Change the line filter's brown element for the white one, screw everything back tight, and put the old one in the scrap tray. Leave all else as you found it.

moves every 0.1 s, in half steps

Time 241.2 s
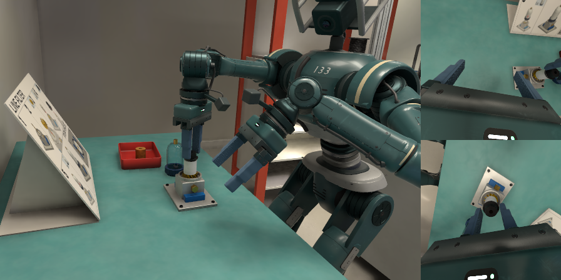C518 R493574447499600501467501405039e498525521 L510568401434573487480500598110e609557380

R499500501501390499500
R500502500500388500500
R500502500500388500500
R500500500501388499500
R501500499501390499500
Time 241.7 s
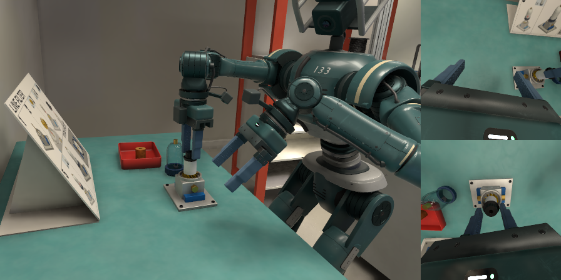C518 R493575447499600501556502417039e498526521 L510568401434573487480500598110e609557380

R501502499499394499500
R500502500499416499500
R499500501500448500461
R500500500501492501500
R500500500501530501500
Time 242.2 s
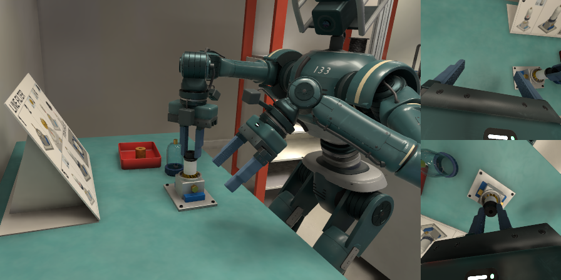C518 R493575447499600501591501460026e498526521 L510568401434574487480500598110e609557380

R500500500500568500500
R500500500500596500500
R500500500500610500500
R500500500500612500500
R500500500500612500500
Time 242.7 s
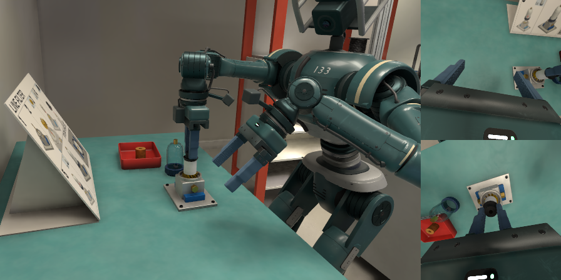C518 R493575447500600501524501403025e498526521 L510568401434574487480500598110e609557380

R500500500499614501500
R500500500500614503500
R500500500501612501500
R500500500500612500500
R500500500500612500500
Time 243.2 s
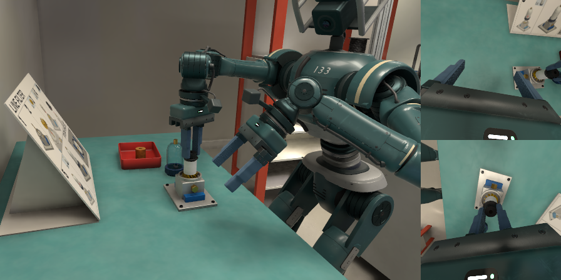C518 R493575447500600501428501430025e498525521 L510568401434573487480500598110e609557380

R500500500501612501500
R500500500501612501500
R500500500501612501500
R500500500500614503500
R500500500500614503500
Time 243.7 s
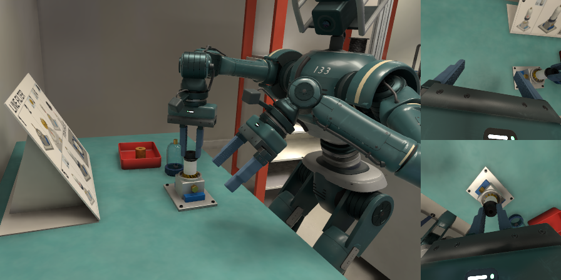C518 R493575447500600501401500516025e498524521 L510568401434574487480500598110e609557380

R500500500501612501500
R500500500501612501500
R500500500501612501500
R500500500501612501500
R500500500501612501500
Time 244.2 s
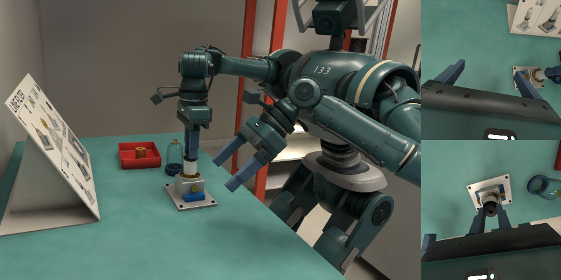C518 R493575447500600501474499596025e498523522 L510568401434573487480500598110e609557380

R500500500501614501500
R500500500501614501500
R500500500501612501500
R500500500501612501500
R500500500503612500500
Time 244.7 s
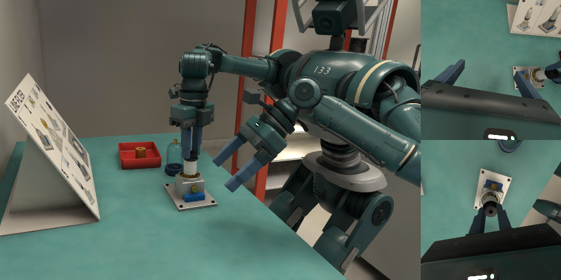C518 R493575447500600501562500578025e498522522 L510568401434573487480500598110e609557380

R500500500503606500500
R500500500500580500500
R500500500500548500500
R501500499500522500500
hold
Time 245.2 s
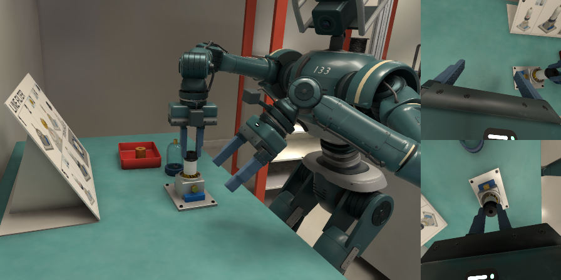C518 R493575447500600501596500528025e499520521 L510568401434573487480500598110e609557380

hold
R500500500500482500514
R500500500500460500500
R500500500500430500500
R500500500500404500500
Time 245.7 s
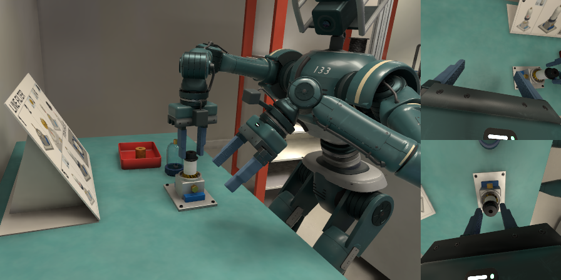C518 R493575447500600501579500562039e499521521 L510568401434573487480500598110e609557380

R500500500501392499500
R500500500501390499500
R500500500500388500500
R499500501500388500500
R499500501500388500500
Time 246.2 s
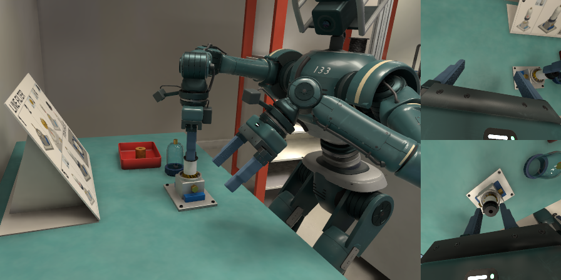C518 R493575447499600502488498599039e498522521 L510568401434573487480500598110e609557380

R500500500499388499500
R500500500499388499500
R500500500500388500500
R500500500500388500500
R500500500501390499500
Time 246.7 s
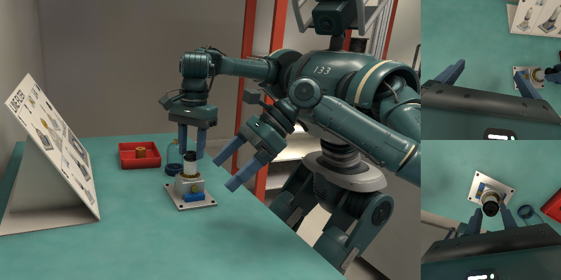C518 R493575447499600501409499541039e498524521 L510568401434573487480500598110e609557380

R500500500501390499500
R501500499500388500500
R500500500499388499500
R500500500499388499500
R500500500500388500500
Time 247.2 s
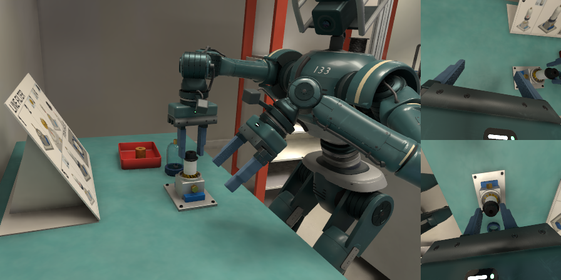C518 R493575447499600501418500442039e498525521 L510568401434574487480500598110e609557380

R500500500500388500500
R500500500500388500500
R500502500501388499500
R500502500501388499500
R500500500500390500500
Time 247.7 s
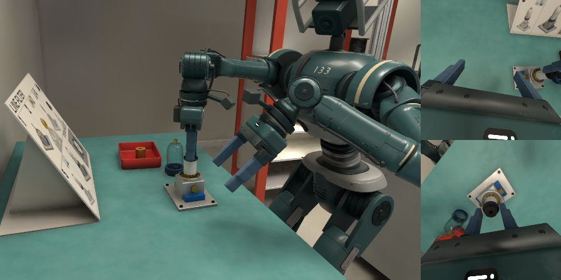C518 R493575447499600501498501400039e498526521 L510568401434574487480500598110e609557380

R500498500499390499500
R500500500500388497500
R500500500501388499500
R500500500500394500500
R500500500500418500500
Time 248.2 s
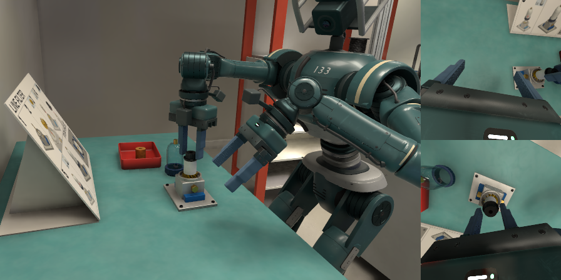C518 R493575447500600501588501452039e498526521 L510568401434573487480500598110e609557380

R500500500500448500461
R500500500500490500500
R500500500500528500500
R500500500500568500500
R500500500501598501500
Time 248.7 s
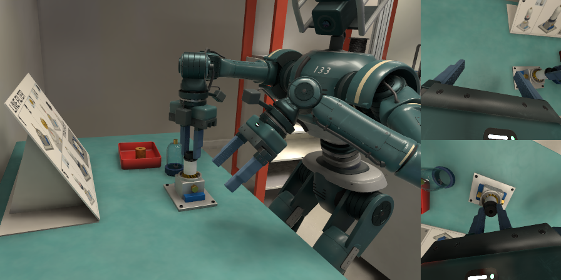C518 R493575447500600501576501435026e498526521 L510568401434574487480500598110e609557380

R500500500501610501500
R500500500499612501500
R500500500499612501500
R500500500501612501500
R500500500500612500500
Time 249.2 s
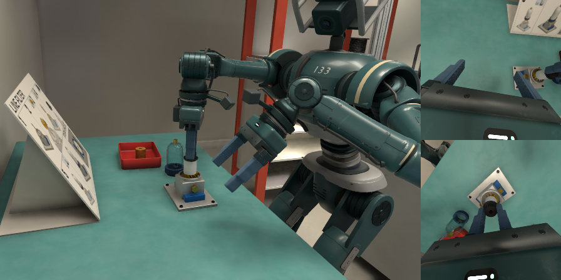C518 R493575447500600501494501400026e498526521 L510568401434573487480500598110e609557380

R500500500500614500500
R500500500501614501500
R500500500500612503500
R500500500501612501500
R500500500500612500500
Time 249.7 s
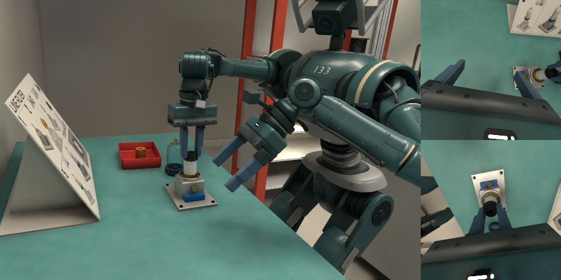C518 R493575447500600502406500465026e498525521 L510568401434573487480500598110e609557380

R500500500500612503500
R500500500500614503500
R500500500500614503500
R500500500500612503500
R500500500500612503500
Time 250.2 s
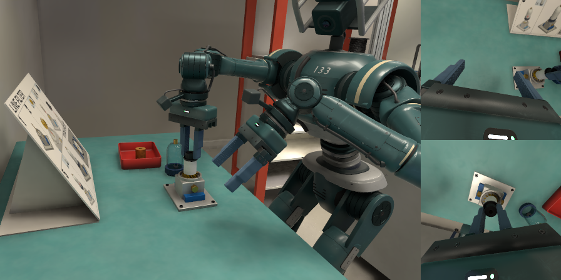C518 R493575447500600501416499554026e498524521 L510568401434574487480500598110e609557380

R500500500501612501500
R500500500501612501500
R500500500501612501500
R500500500501614501500
R500500500501614501500
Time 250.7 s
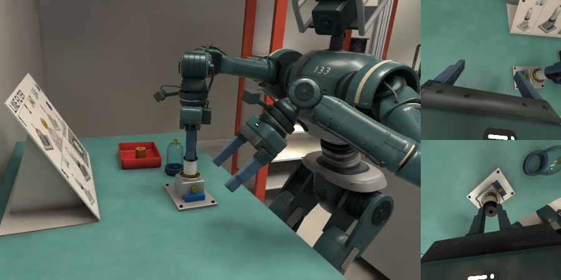C518 R493575447500600501515499599026e498523521 L510568401434573487480500598110e609557380

R500500500501612501500e503488500
R500500500501612501500
R500500500500612500500
R500500500500606500500
R500500500500578500500
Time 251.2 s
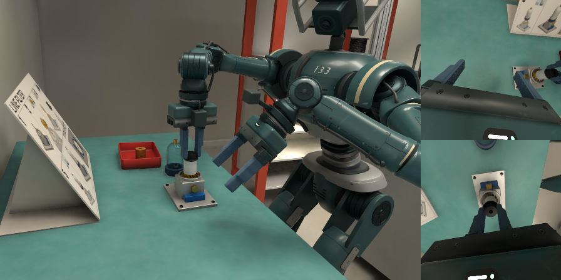C518 R493575447500600501591499542026e499521521 L510568401434573487480500598110e609557380

R501500499500548500500
R500500500500522500500
hold
hold
R500500500500484500513
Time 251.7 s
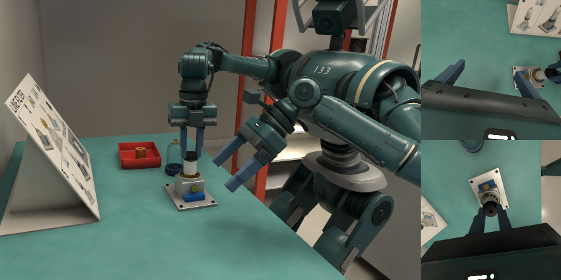C518 R493575447500600501596499529026e499520521 L510568401434574487480500598110e609557380

R500500500500462500500
R500500500500430500500
R500500500500404500500
R501500499500390500500
R500500500500388500500
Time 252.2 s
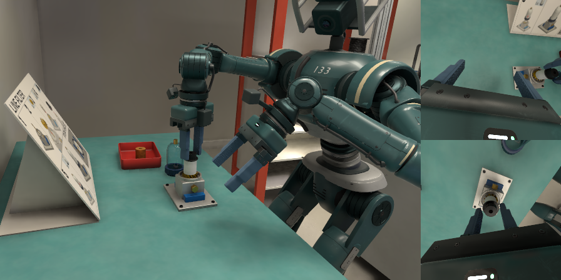C518 R493575447500600502548499588039e499521521 L510568401434573487480500598110e609557380

R500500500500388500500
R500500500500388500500
R500500500501388499500
R500500500501390499500
R500500500500390500500
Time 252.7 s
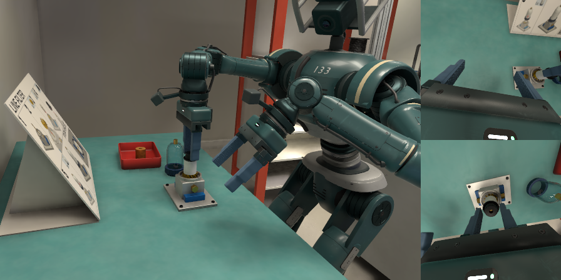C518 R493575447499600502450498586039e499523521 L510568401434574487480500598110e609557380

R500502500499388499500
R499500501499388499500
R499500501500388500500
R500500500500388500500
R501500499501388499500
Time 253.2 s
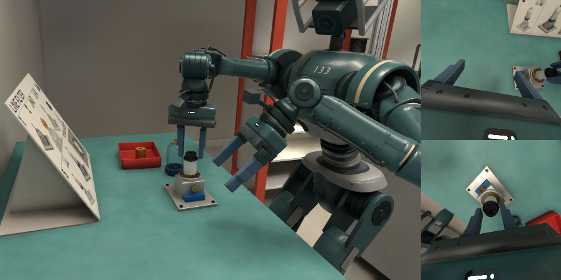C518 R493575447499600501400499500039e498524521 L510568401434573487480500598110e609557380

R500500500501390499500
R500500500500390500500
R500500500499388499500
R500500500499388499500
R500500500500388500500
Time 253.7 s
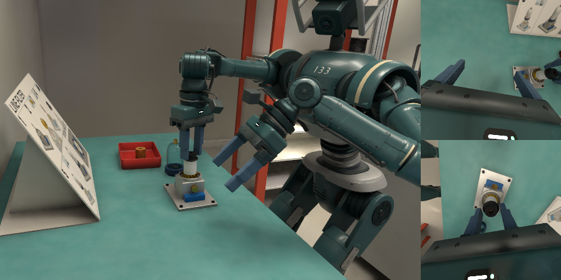C518 R493575447499600501448500415039e498525522 L510568401434573487480500598110e609557380

R500500500500388500500
R500500500501388499500
R500500500501390499500
R501500499500390500500
R500500500500388500500
